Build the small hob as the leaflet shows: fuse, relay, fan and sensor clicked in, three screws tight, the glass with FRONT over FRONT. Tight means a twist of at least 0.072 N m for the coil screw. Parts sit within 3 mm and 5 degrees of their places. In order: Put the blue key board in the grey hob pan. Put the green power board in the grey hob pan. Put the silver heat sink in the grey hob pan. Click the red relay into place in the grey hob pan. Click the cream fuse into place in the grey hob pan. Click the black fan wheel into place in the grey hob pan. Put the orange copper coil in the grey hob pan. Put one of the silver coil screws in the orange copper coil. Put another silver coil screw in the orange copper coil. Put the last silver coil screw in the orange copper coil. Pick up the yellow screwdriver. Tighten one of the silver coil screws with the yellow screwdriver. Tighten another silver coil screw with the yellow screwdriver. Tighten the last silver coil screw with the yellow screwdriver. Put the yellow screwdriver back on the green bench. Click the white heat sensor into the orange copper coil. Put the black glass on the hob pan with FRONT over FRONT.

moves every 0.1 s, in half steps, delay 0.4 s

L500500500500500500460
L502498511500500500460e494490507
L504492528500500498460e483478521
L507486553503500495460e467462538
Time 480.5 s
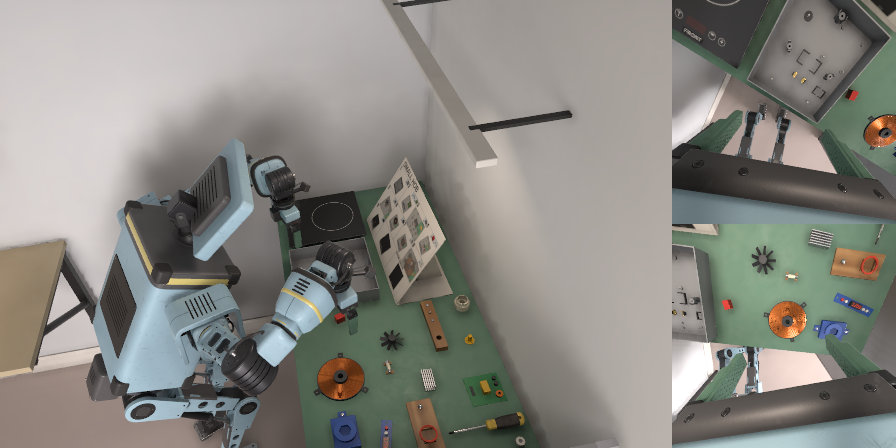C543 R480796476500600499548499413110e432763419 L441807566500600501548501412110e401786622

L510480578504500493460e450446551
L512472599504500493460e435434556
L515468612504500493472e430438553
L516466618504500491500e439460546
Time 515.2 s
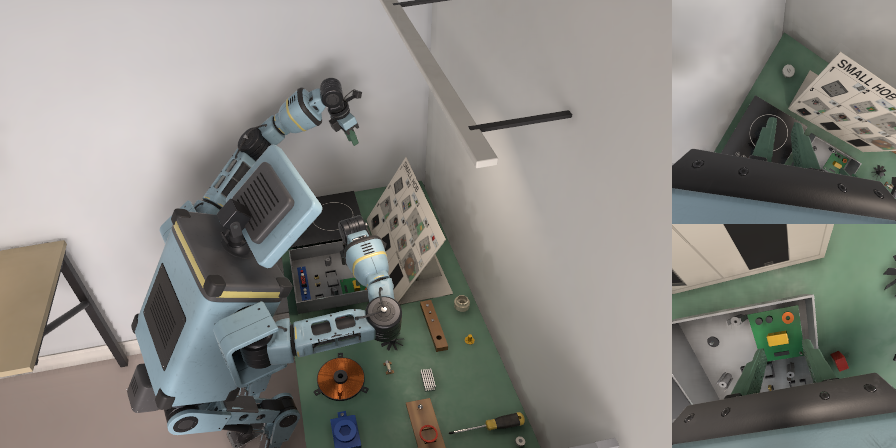C543 R492844548500600500524500403050e508803472 L493780648526596513546500411022e414767632

R526500415500462500500
R529502419500462500500
R533502420498462499500
R536504422498462499500
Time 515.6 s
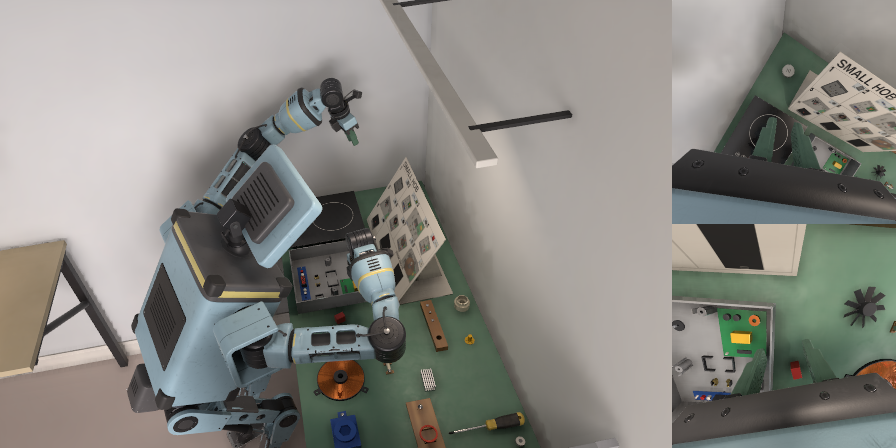C543 R498843530500600500549500413050e508805453 L494780648526596513546500411022e414767632

R540504424500462500500e472498423
R543506425499464502500
R549508428497462501500
R553510430498462499500
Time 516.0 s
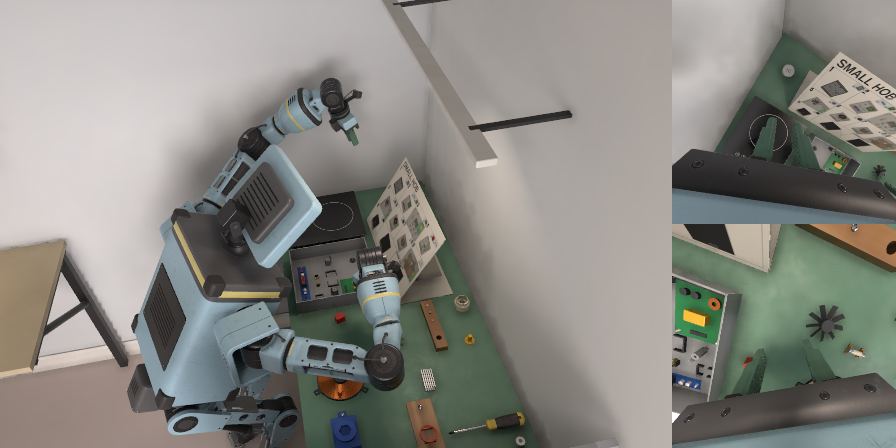C543 R504844512500600500572500431050e504806435 L493780648526596513546500411022e414767632

R554510430500462500500
R554510430500462500500
R555510433498462499500
R555510433499462497500
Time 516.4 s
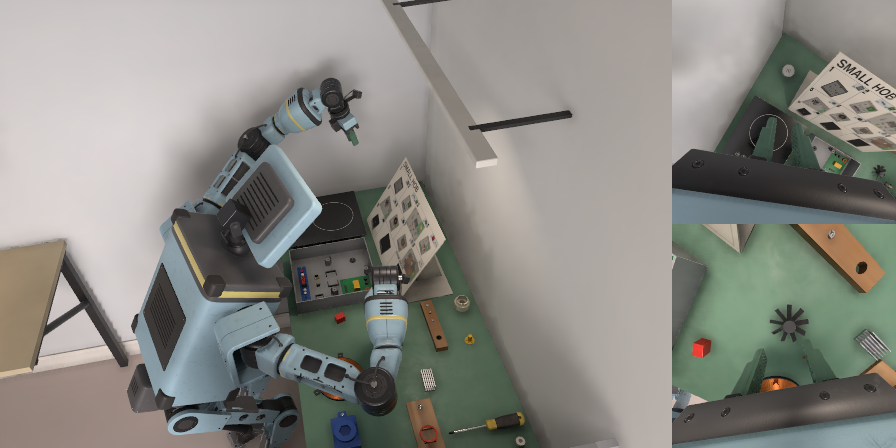C543 R514845495500600500589500454050e498807421 L493780648526596513546500411022e414767632

R555510433500462500500
R552512436500464500500
R546516444498468499500e486494483
R535524459498476499500
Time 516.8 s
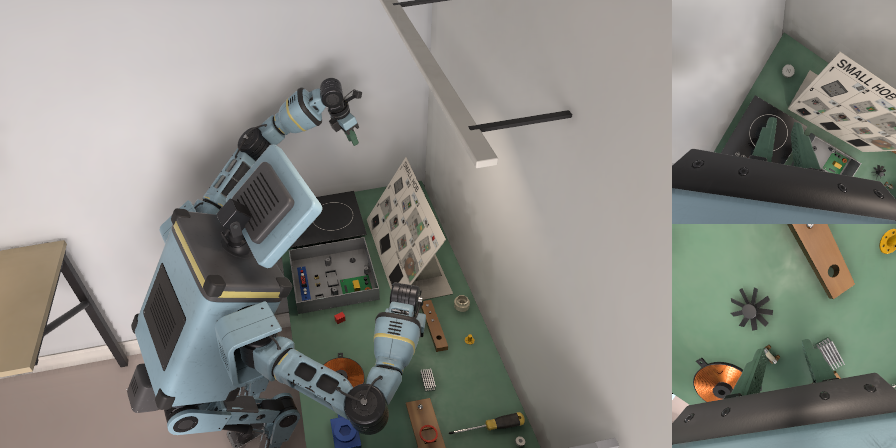C543 R526847480500600500598500480050e492808412 L493780648526596513546500411022e414767632

R520532476501486498500
R508536488
R504528495498498499500
R500516500
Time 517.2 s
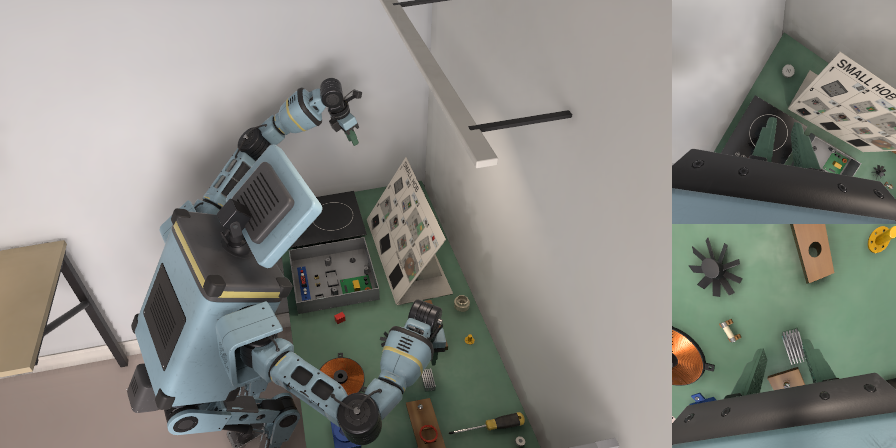C543 R536850467499600500600501506050e489807408 L493780648526596513546500411022e414767632

R499506502
hold
hold
hold
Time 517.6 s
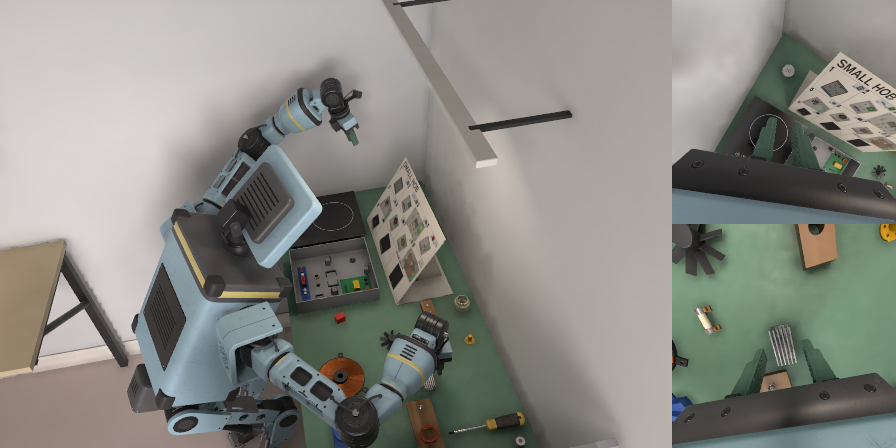C543 R538857465500600500599500510050e488809408 L493780648526596513546500411022e414767632

hold
R499514497500502500494
R498528495502504501500
R497530497
R499522497
R500512500
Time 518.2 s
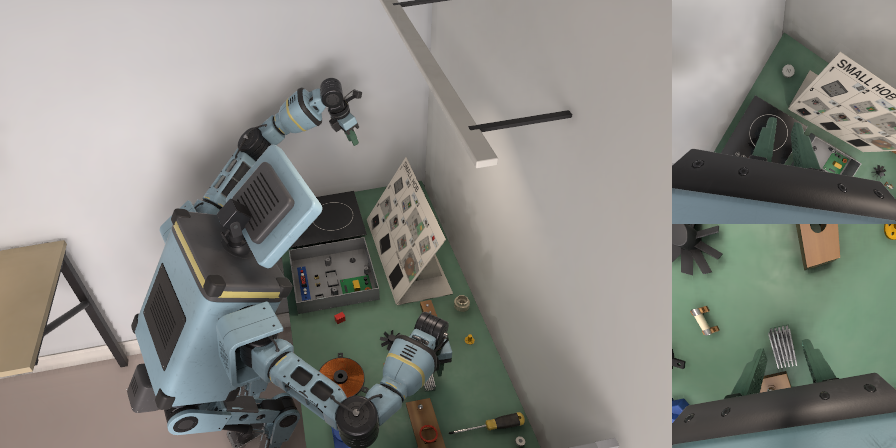C543 R538858465500600500600500510050e488809408 L493780648526596513546500411022e414767632

hold
hold
R500500500500500500460
R500500500500500500460
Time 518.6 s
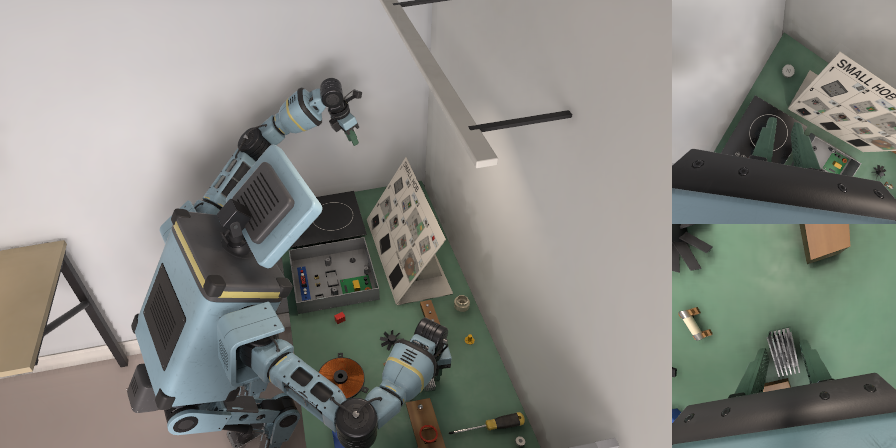C543 R537863464500600500600500508044e487810407 L493780648526596513546500411022e414767632

R500500500500500500460
R500500500500500500470
R500498500
R500486500
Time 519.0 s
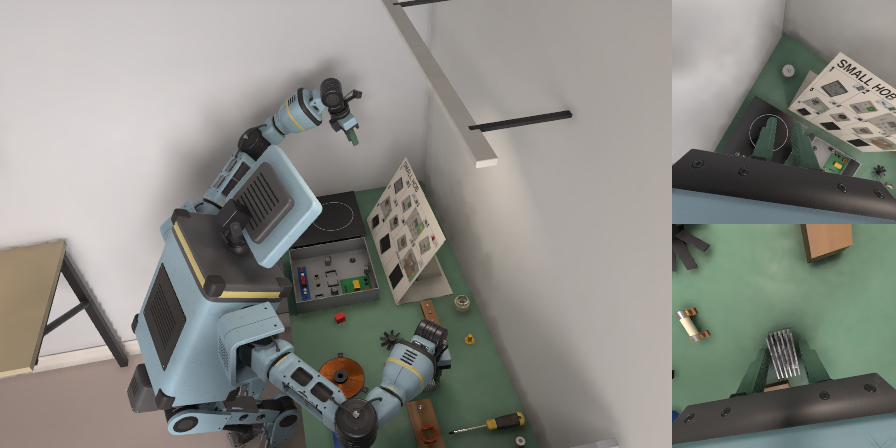C543 R538863464500600500600500508030e487810407 L493780648526596513546500411022e414767632

R500472500
R500458500
R500452500
R500462500
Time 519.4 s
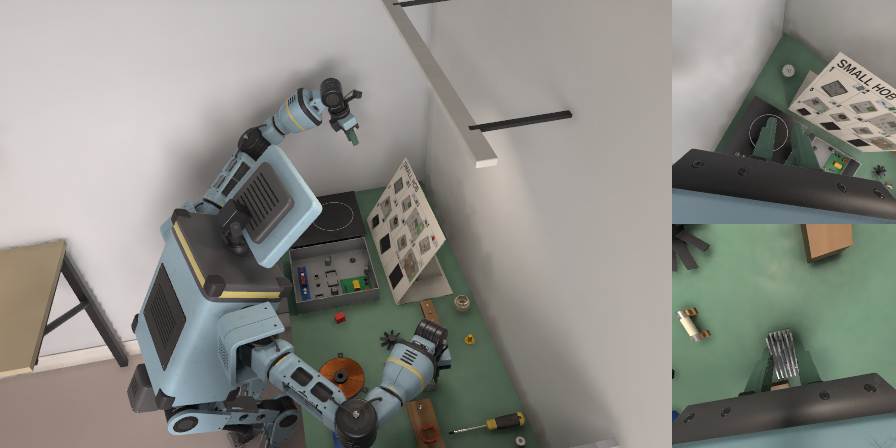C543 R538862464499600500600500508029e487810407 L494780648526596513546500411022e414767632

R500476500
R502488501498500499500
hold
R500500500
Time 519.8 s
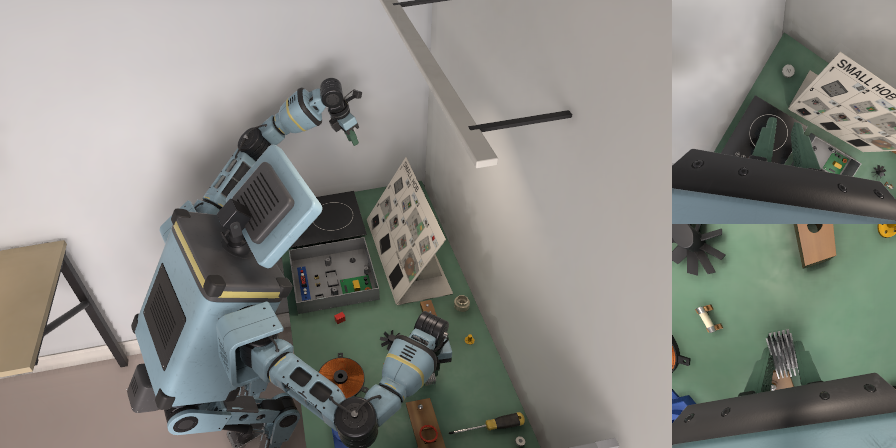C543 R537853464500600500600500508029e487808407 L493780648526596513546500411022e414767632

hold
hold
R490494513
R478488527
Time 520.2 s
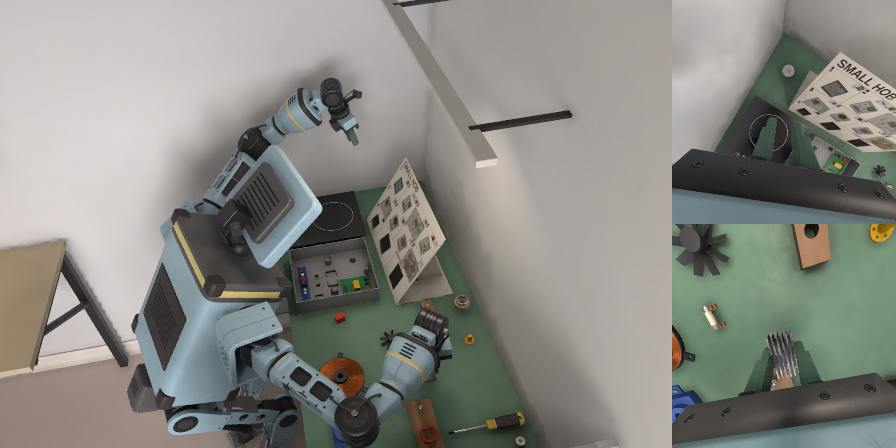C543 R538852464500600500600500508029e488808408 L493780648526596513546500411022e414767632

R463478547
R451470563
R442468572502498501500e522488528
R440472578
R437478579500498500500
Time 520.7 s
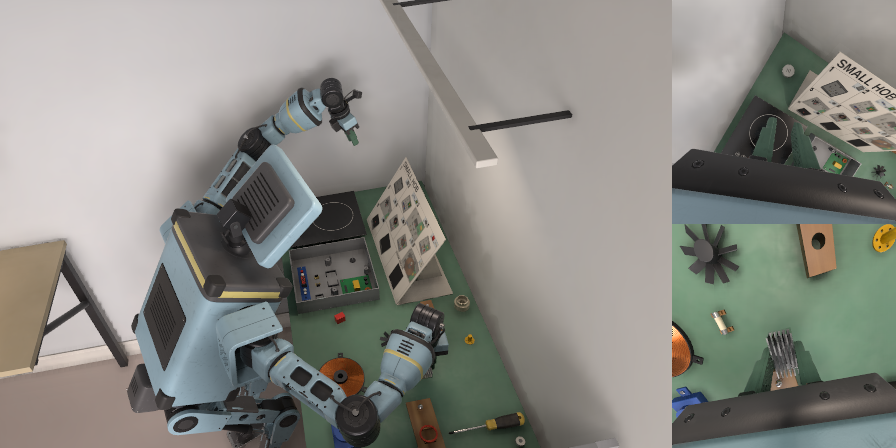C543 R533849470500600500600500508029e489808409 L494780648526596513546500411022e414767632

R436484581
R435490582502498501500
R435496582e533494562
R437500583499498502500e534494569
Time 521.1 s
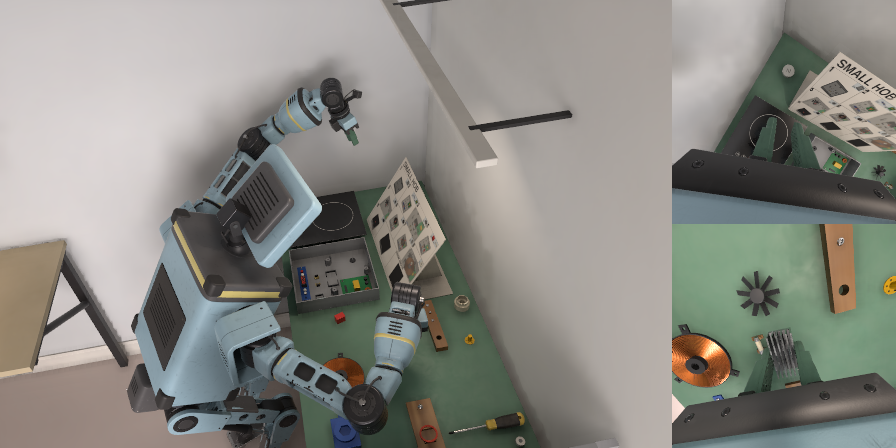C543 R520843486500600500600500510029e495806417 L493780648526596513546500411022e414767632

R441502585e534498580
R442504588502498501500e529502584
R443504588e524498591
R446502587500498500500
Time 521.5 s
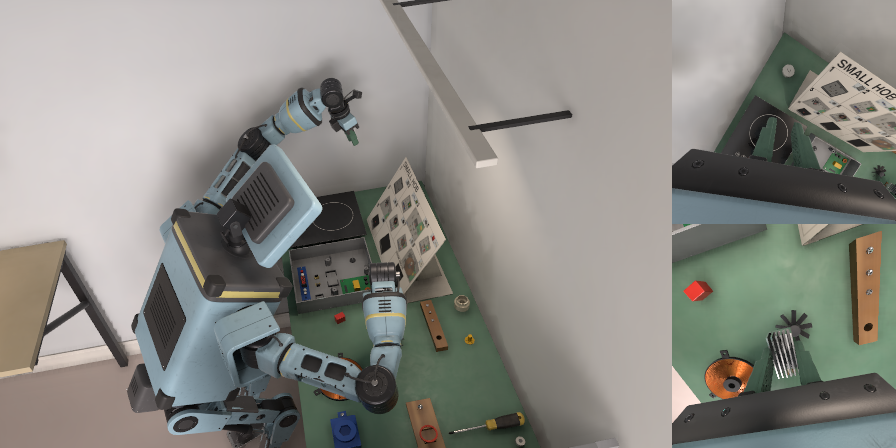C543 R506842505500600500599500511029e502805431 L493780648526596513546500411022e414767632

R448504588500498500500
R447506590
R445506589502498501500
R446504587e492496602
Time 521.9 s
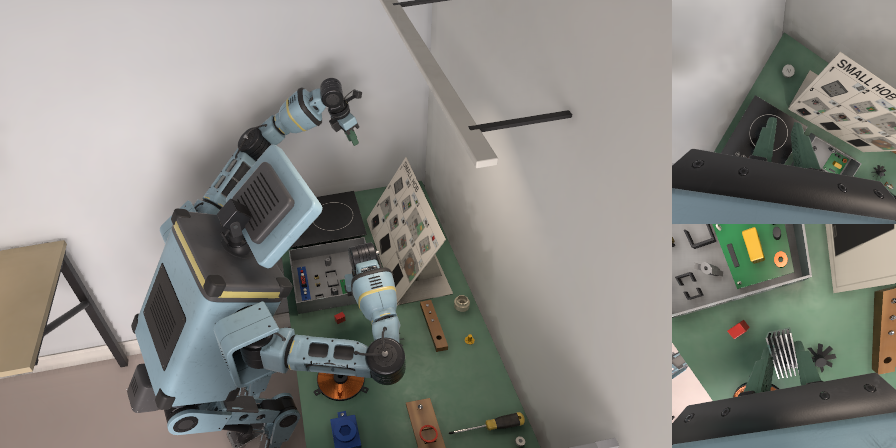C543 R494843524500600500599500512029e508805451 L493780648526596513546500411022e414767632

R448504588500498500500e487490600
R450504585
R453504577503498499500
R462502564503498499500
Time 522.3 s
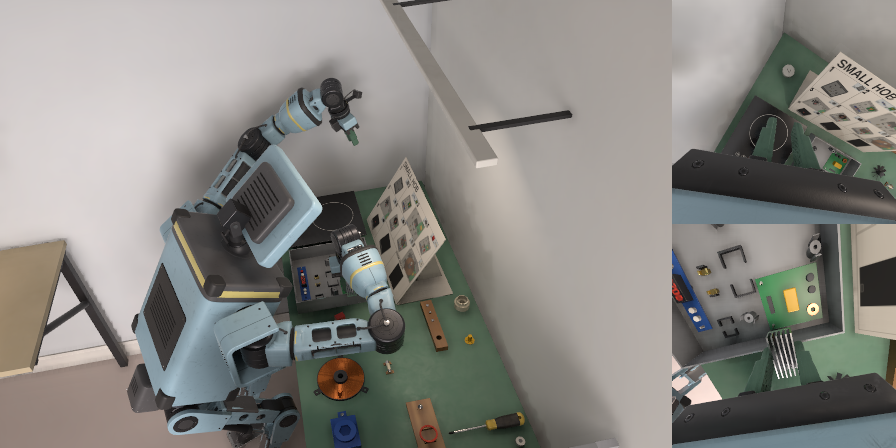C543 R483844543500600500599500513029e508805473 L494780648526596513546500411022e414767632

R471502548
R482502534
R488500521
R494500508
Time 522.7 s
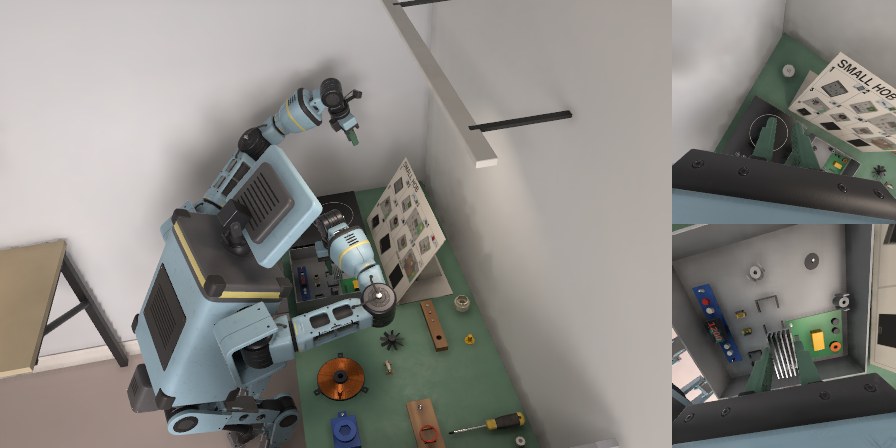C543 R473845560500600500599500514029e504804492 L493780648526596513546500411022e414767632

hold
hold
hold
hold
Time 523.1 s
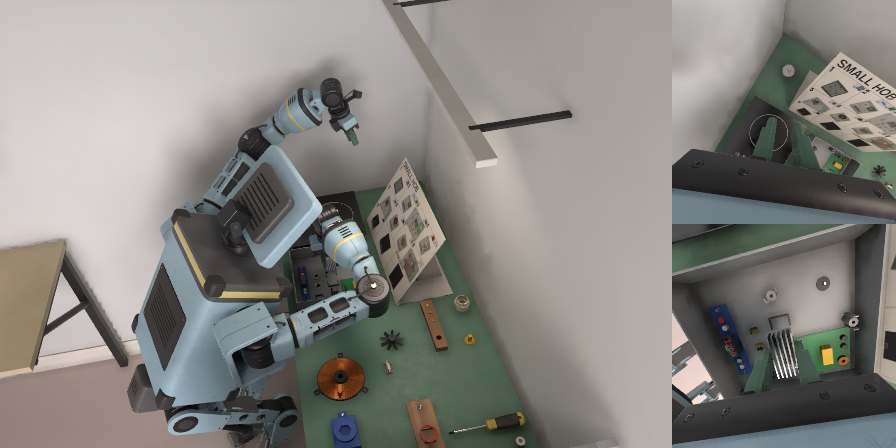C543 R470845566500600500599500514029e502804497 L493780648526596513546500411022e414767632

R500518500
R499536502
R499548502
R499548502
R500538500e499516497
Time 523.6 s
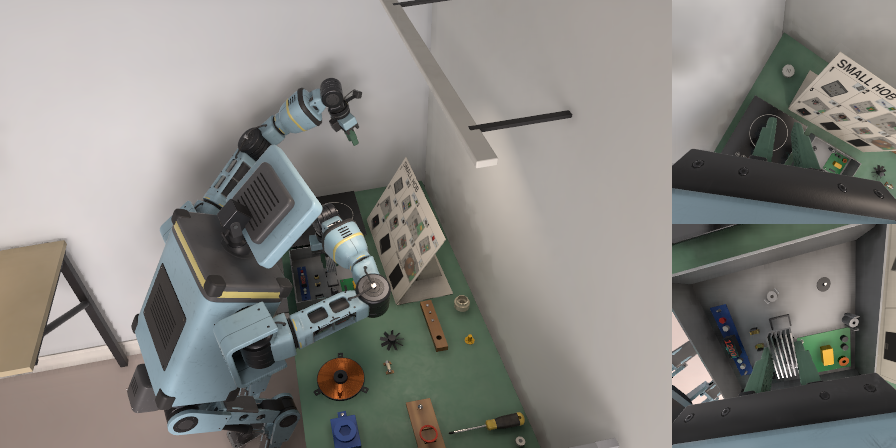C543 R470847565500600500599500514029e502805497 L493780648526596513546500411022e414767632

R498528499e499510497
R500522500e501508498
R500522500
R500516500
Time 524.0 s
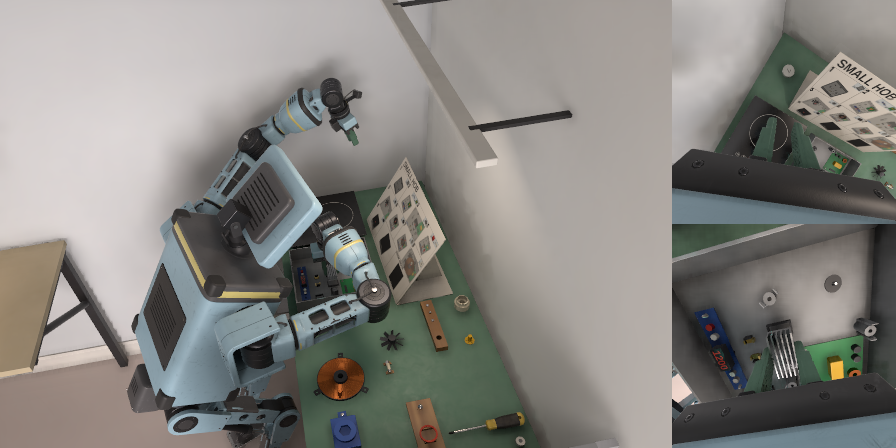C543 R470857566500600500599500514029e502810497 L493780648526596513546500411022e414767632

R500510500
R500506500
hold
hold
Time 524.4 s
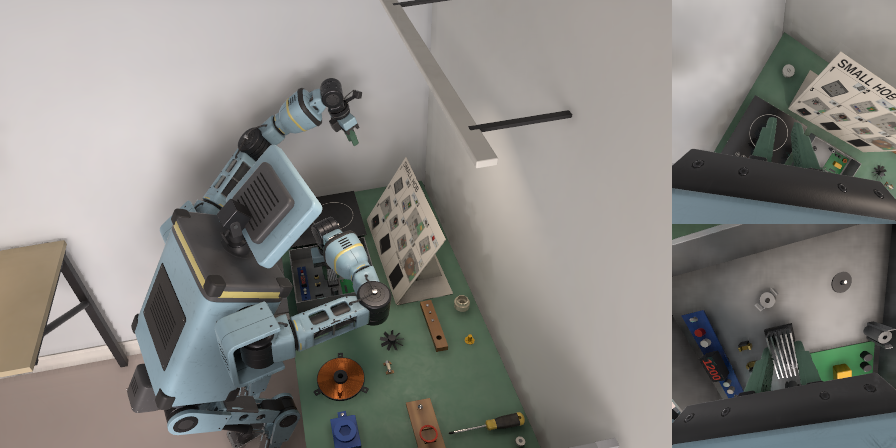C543 R470861566500600500599500514029e502812497 L494780648526596513546500411022e414767632

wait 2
R500504500500500500514
R500504500500500500512
R500502500
hold
R500488500
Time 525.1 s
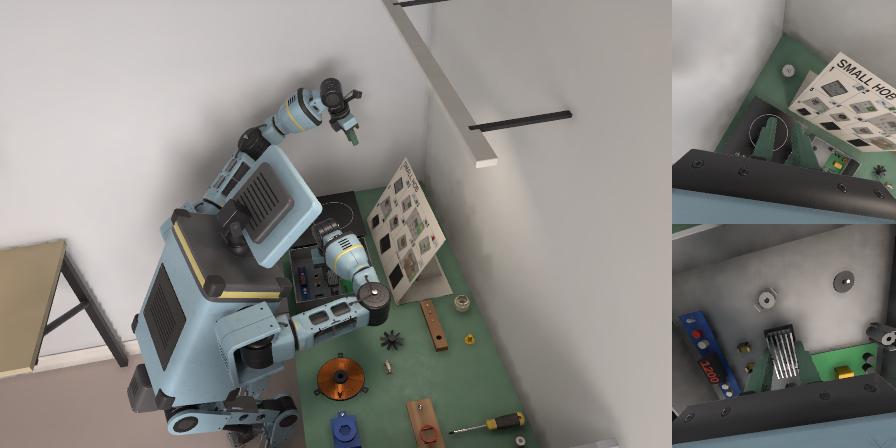C543 R470862566500600500599500514031e502813497 L493780648526596513546500411022e414767632

R500472500
R501448498
R500426496500504500500
R503426484500514500503
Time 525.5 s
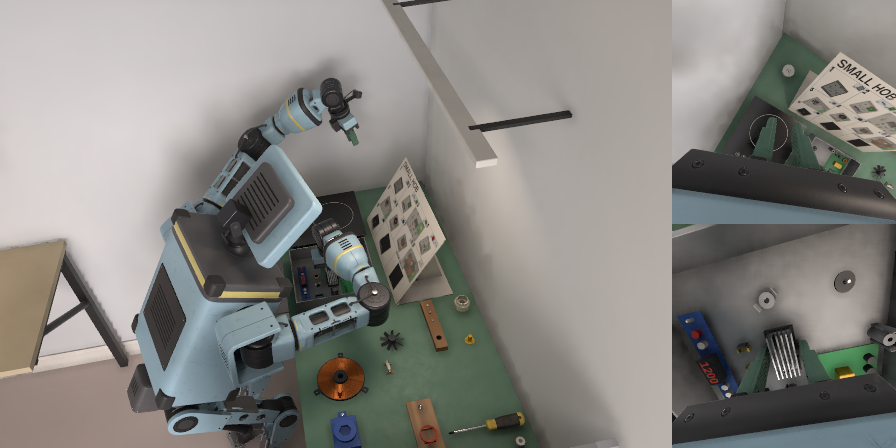C543 R470861566500600500599500514041e502812497 L493780648526596513546500411022e414767632

R504446467500528500500
R508470451500544500496e515476458
R510488436500554500500
R509498429499560502500
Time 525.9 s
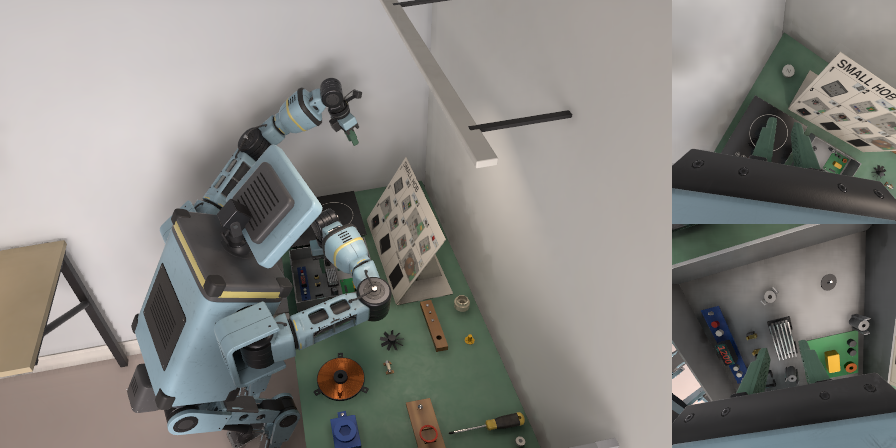C543 R470847564500600500600500510044e502805496 L493780648526596513546500411022e414767632

R508502426499562502500
R510500427500564500500
R510500427500564500500
R509500429499562502500
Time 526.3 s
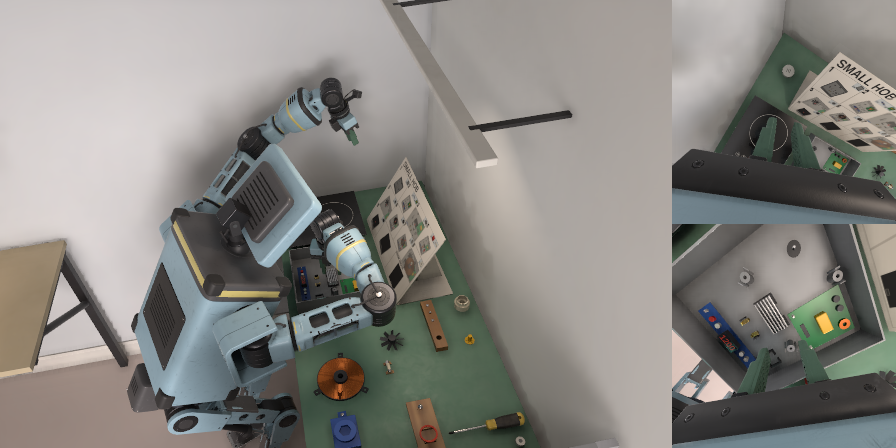C543 R472843551500600500596500472040e506803484 L493780648526596513546500411022e414767632

R510500432499560502500e505492427
R508510440499552502500
R506526454499540502500
R503542470498526499500
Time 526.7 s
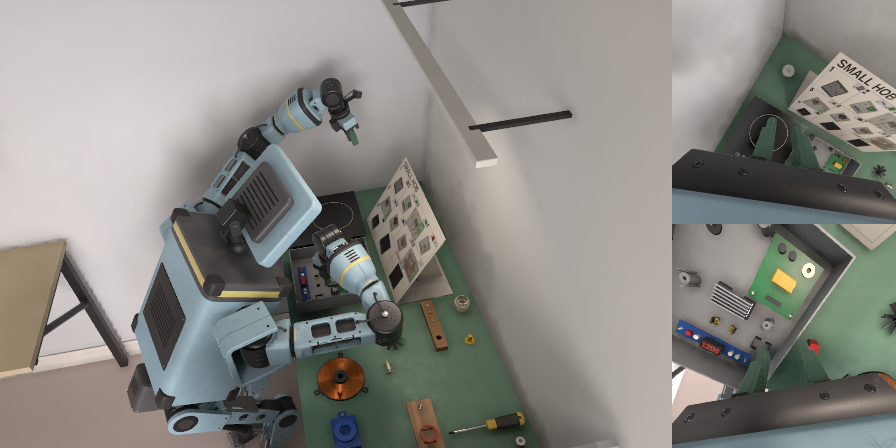C543 R473843535500600501572500431040e509803469 L493780648526596513546500411022e414767632

R501550487498512499500
R499546497
R500532500
R500518500
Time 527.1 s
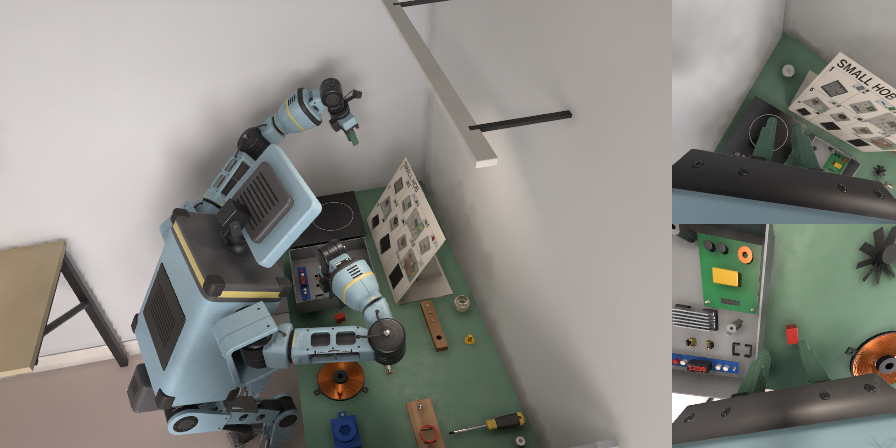C543 R475848525500600500547500412040e509805458 L493780648526596513546500411022e414767632

R500508500
hold
hold
hold
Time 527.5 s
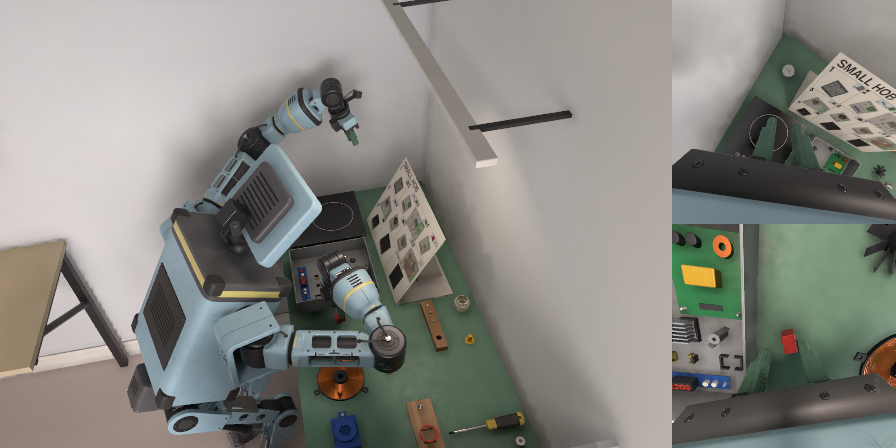C543 R475856525500600500546500411040e509810457 L493780648526596513546500411022e414767632

hold
R503506495500502500494
R507514490500504500500
R506520492502504501500
R502522496
R501518498
R500512500
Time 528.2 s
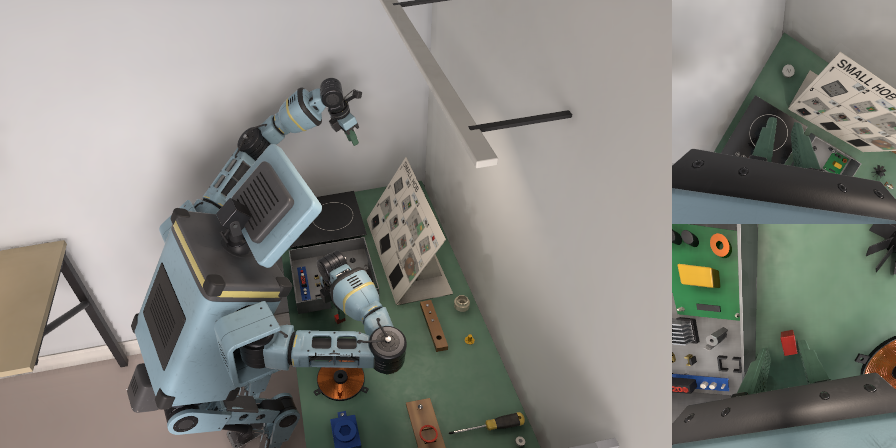C543 R475857524500600500545500411034e508811455 L493780648526596513546500411022e414767632

R500506500
hold
hold
R500500500500500500466
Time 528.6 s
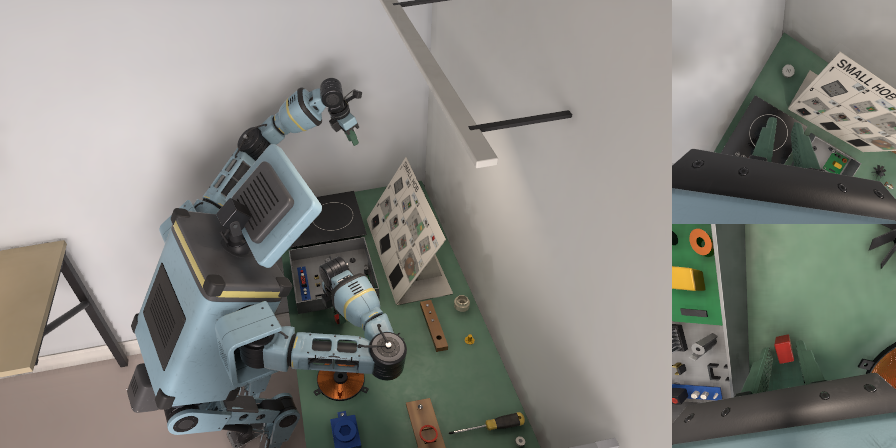C543 R476861523500600500544500410034e508813454 L493780648526596513546500411022e414767632

hold
hold
hold
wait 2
R500498500
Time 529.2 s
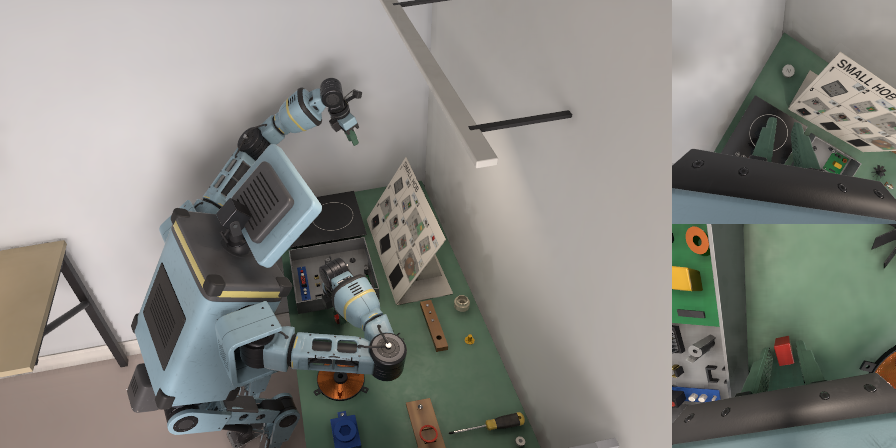C543 R476862523500600500544500410030e508813454 L493780648526596513546500411022e414767632

R500486500
R500472500
R500460500
R500456500
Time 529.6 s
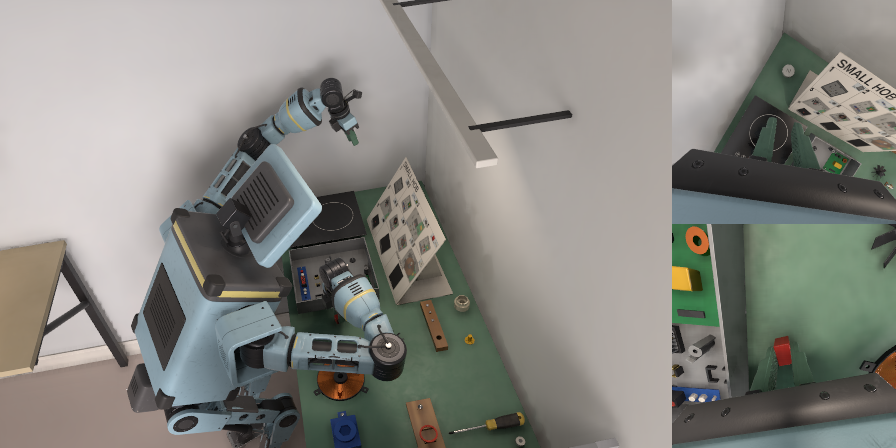C543 R476862523500600500544500410019e508813454 L493780648526596513546500411022e414767632

R500462500
R500476500
R502488501
hold
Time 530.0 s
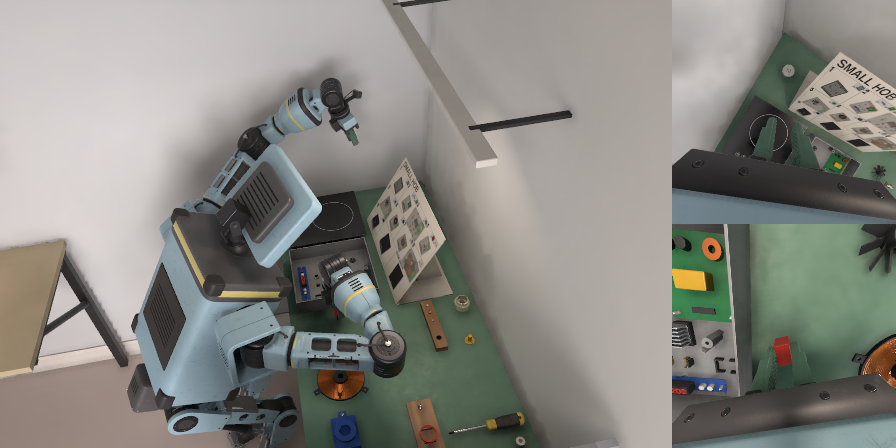C543 R476854523500600501544501410019e508809454 L493780648526596513546500411022e414767632

R500500500
hold
hold
R500492500498492499500
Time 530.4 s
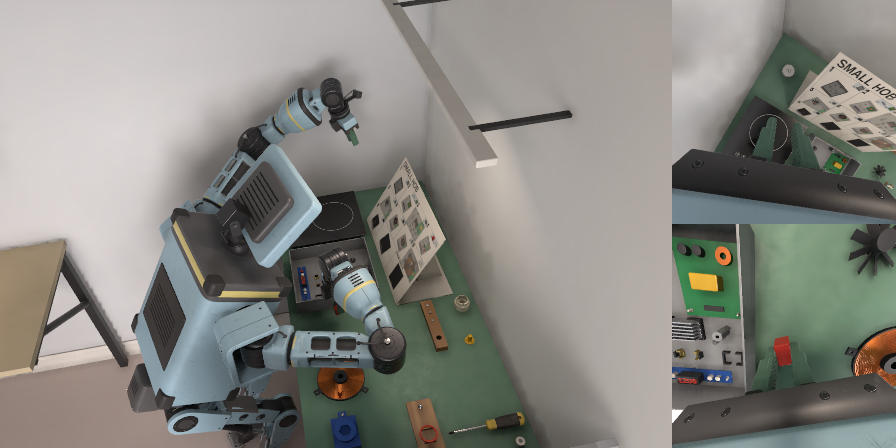C543 R476850523500600500544500410019e508807455 L493780648526596513546500411022e414767632

R499484502498482499500
R497476505500470500500e502480505
R494470508500460500500
R485472517500448500500
R478478527500440500500
R472490538500436500500
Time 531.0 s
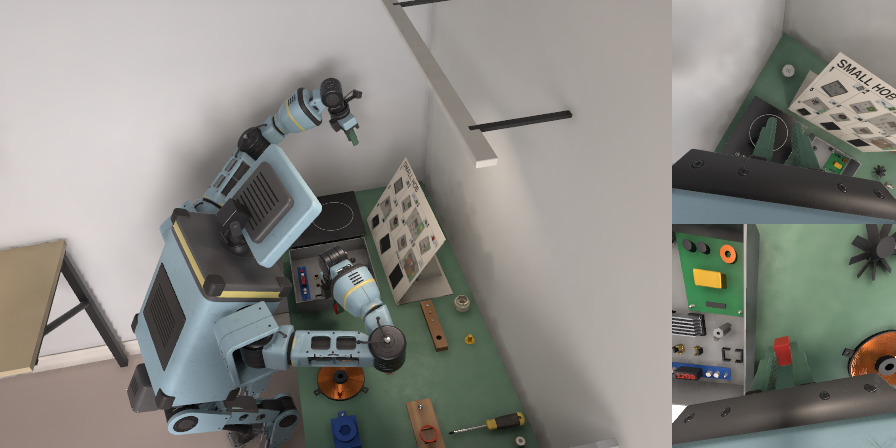C543 R476848523500600500552500415019e509805456 L493780648526596513546500411022e414767632

R465500543500436500500
R463504547500438500500
R466504546500442500500e493498563
R468504540500448500500e492476549
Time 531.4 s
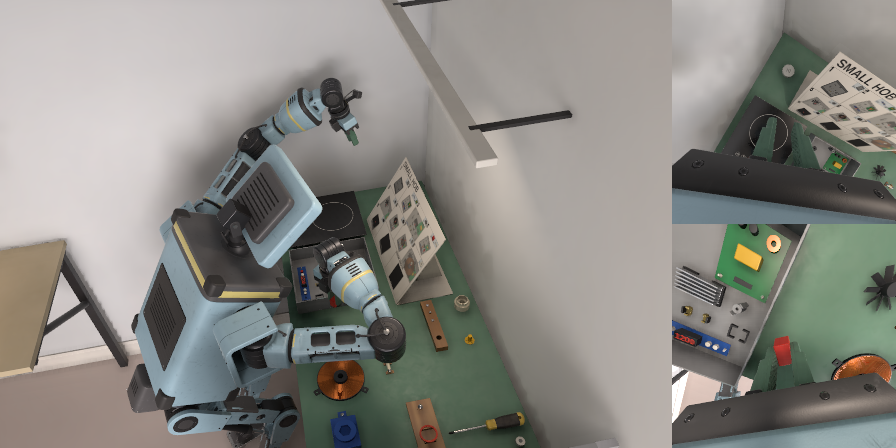C543 R472843528500600500582500443019e509803464 L493780648526596513546500411022e414767632

R473504534500456500500e493474539
R479502526500464500500e495490531
R484502521500472500500e494500528
R489502515502482501500e493500519
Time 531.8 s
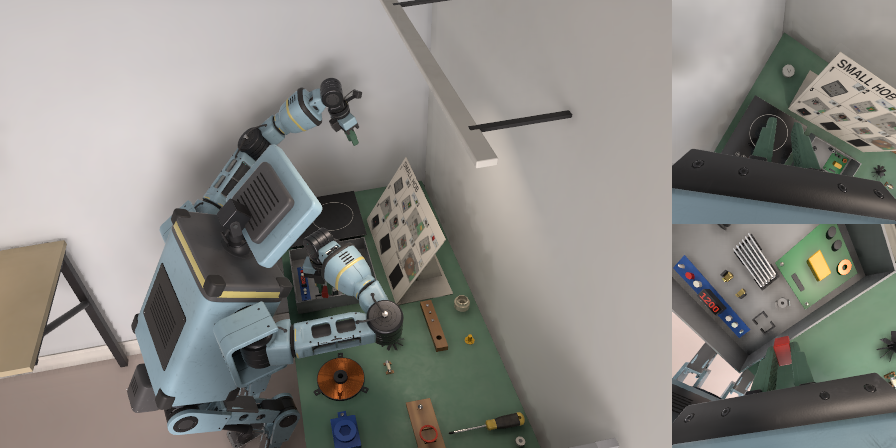C543 R464843538500600500599500485019e508802478 L493780648526596513546500411022e414767632

R492502507502490501500
R497502503500494500500
hold
hold
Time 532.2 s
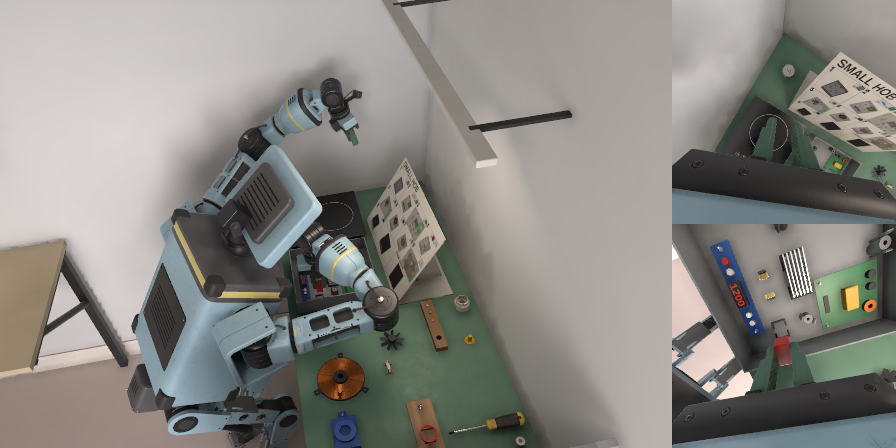C543 R460844543500600500599500510019e506800484 L494780648526596513546500411022e414767632

R500498500
hold
hold
hold
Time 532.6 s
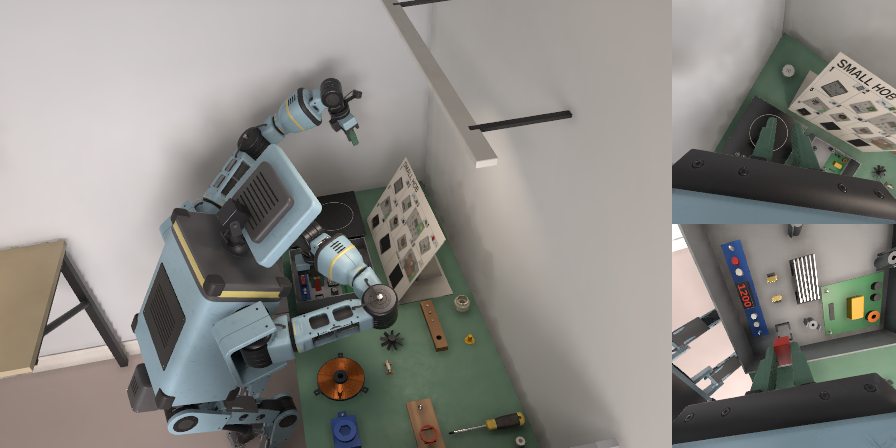C543 R460844544500600500599500514019e506800484 L493780648526596513546500411022e414767632

R500516500
R500534500
R500544500500502500500
R500544500
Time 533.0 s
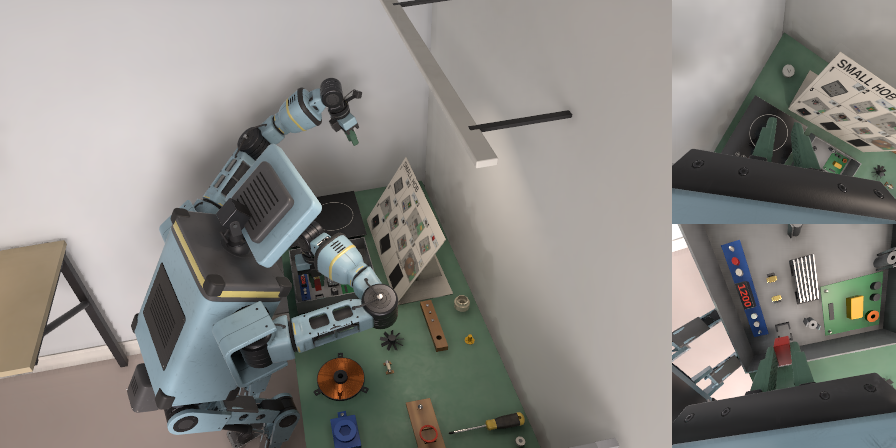C543 R460844544500600500599500514019e506800484 L493780648526596513546500411022e414767632

R500538500
R500528500
R500522500
R500520500
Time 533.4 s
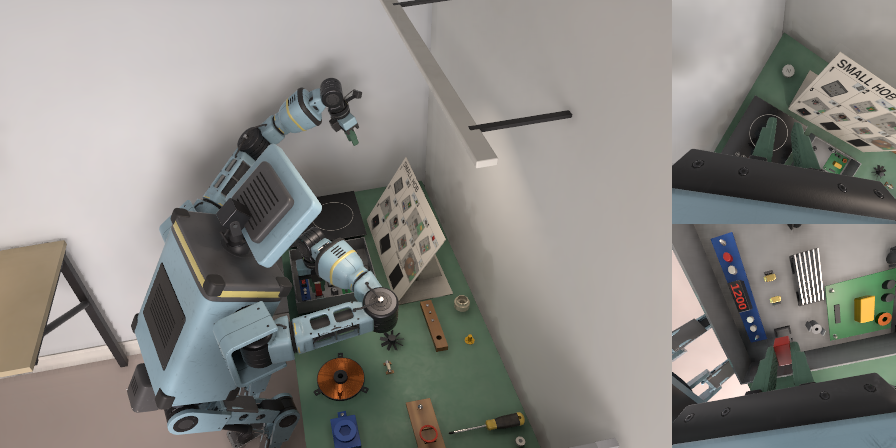C543 R460853544500600500599500513019e506805484 L493780648526596513546500411022e414767632

R500516500
R500514500
R500514500
R500516500
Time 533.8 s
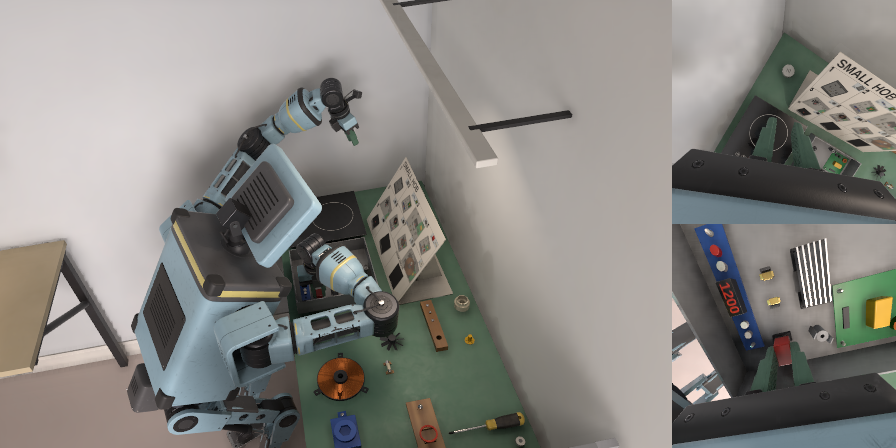C543 R460858544500600499599500513019e506809484 L493780648526596513546500411022e414767632

hold
hold
hold
hold
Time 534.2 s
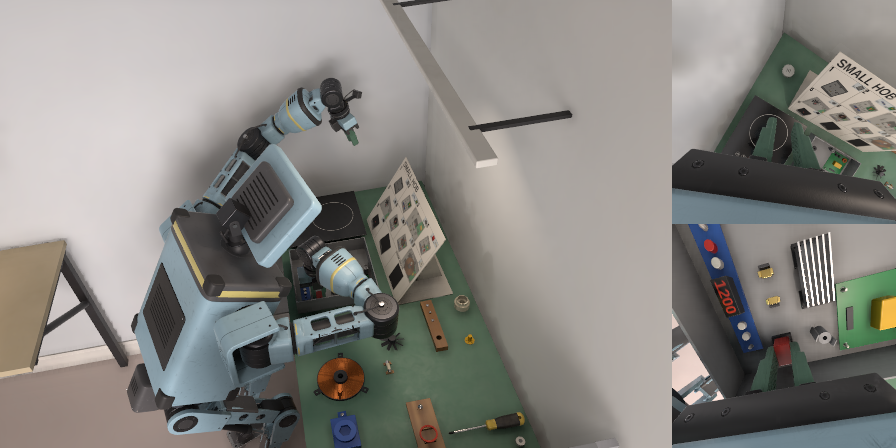C543 R460860544500600500599500513019e506810484 L493780648526596513546500411022e414767632

hold
R502506501
R502502501
R502500501
R500498500
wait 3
R502498501500500500514
R502498501500500500512
hold
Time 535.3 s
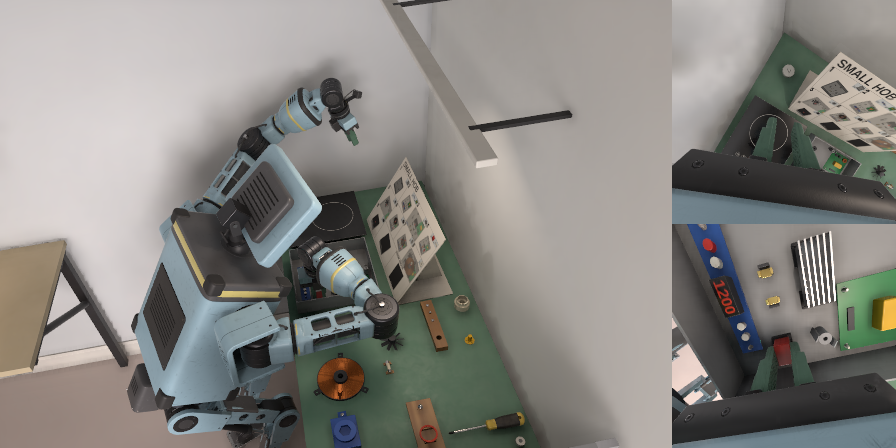C543 R460860544500600500599500513019e506810484 L493780648526596513546500411022e414767632

hold
R498490499
R498474499
R501456498
R505440494
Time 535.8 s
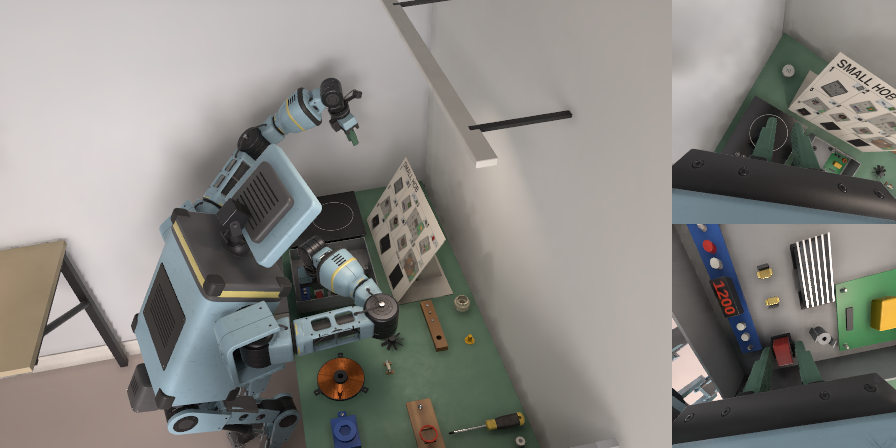C543 R460859544500600500599500513031e506810484 L493780648526596513546500411022e414767632

R517440482500500500503
R530454463
R543476445500500500495e512484426
R554496430
